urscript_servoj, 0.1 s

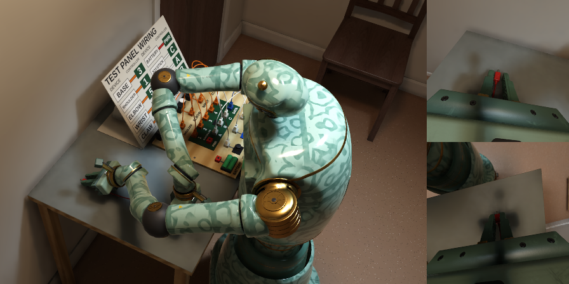R joints 99 1 -111 110 103 -72 154, 313 76 53, -12 15 -98, 41 91 8, 11. L joints 83 0 -111 67 27 -56 -71, 655 -75 20, 79 -25 -57, -32 -95 -3, 19. Torso joints 228. Base. Camera 337 930 1433, -5 -65 -76, -100 -2 9
servoj([1.7276, 0.0118, -1.9351, 1.9142, 1.7921, -1.2601, 2.6897]) # right
rq_move(230) # right
servoj([1.4511, 0.0018, -1.9305, 1.1708, 0.4749, -0.9825, -1.2405]) # left
rq_move(211) # left
set_torso([0.228])
set_base([0.000, 0.000, 0.0000])

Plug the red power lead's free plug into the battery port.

servoj([1.7274, 0.0124, -1.9351, 1.9145, 1.7912, -1.2596, 2.6895]) # right
rq_move(255) # right
servoj([1.4403, -0.0042, -1.9342, 1.1518, 0.4618, -0.9687, -1.2389]) # left
set_base([0.000, 0.000, 0.0001])
